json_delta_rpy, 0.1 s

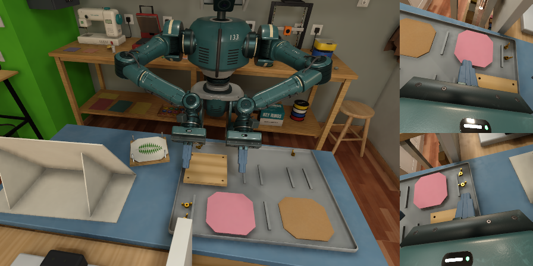R 623 -77 100, 75 -1 -66, -1 -100 0, 0. L 619 104 95, 75 1 -67, 0 -100 -1, 0. Base. Camera 1157 2 620, -81 -6 -59, -9 100 3

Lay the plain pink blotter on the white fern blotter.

{"base": {"forward": 3.6, "left": 11.2, "turn_left": 0.1}}
